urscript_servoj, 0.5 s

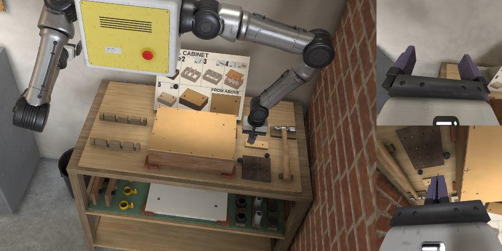R joints -4 85 -87 116 0 -31 90, 37 -467 176, 0 0 -100, -1 100 0, 2. L joints -54 7 18 140 36 -12 158, 249 342 392, 97 5 -22, 3 -100 -8, 94. Torso joints 611. Base. Camera -1106 -267 1416, 69 4 -73, 11 -99 5
servoj([-0.0629, 1.4854, -1.5116, 2.0180, -0.0047, -0.5346, 1.5632]) # right
rq_move(250) # right
servoj([-0.9402, 0.1204, 0.3229, 2.4513, 0.6268, -0.2066, 2.7522]) # left
rq_move(0) # left
set_torso([0.611])
set_base([0.000, 0.000, 0.0000])

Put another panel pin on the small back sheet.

servoj([0.0086, 1.4014, -1.5844, 2.2066, -0.0048, -0.8070, 1.2758]) # right
rq_move(255) # right
servoj([-0.9395, 0.1201, 0.3225, 2.4497, 0.6265, -0.2059, 2.7518]) # left
